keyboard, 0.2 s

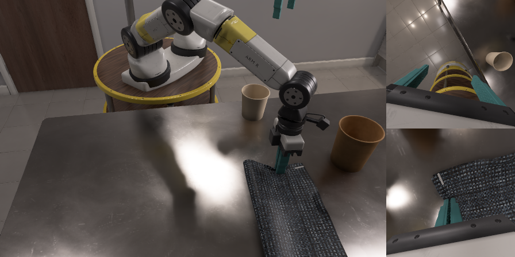R 249 663 601, 0 100 -5, 6 -5 -100, 4. L 321 382 1100, 0 100 0, -60 0 -80, 110. Camera 1577, 0 65 76, 100 1 0

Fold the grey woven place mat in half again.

R> s1 z2
